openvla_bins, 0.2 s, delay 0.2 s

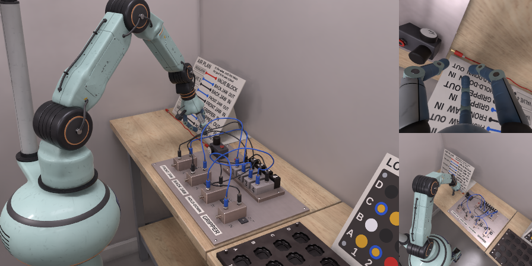R 0 -22 1590, 27 79 55, -45 -40 80, 33, tips 0 -43 146, 14 8 146, -13 8 146. Camera 755, -2 -90 -44

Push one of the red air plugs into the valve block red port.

133 137 136 129 128 127 60 128 128 128 128 128 128 128 128 128
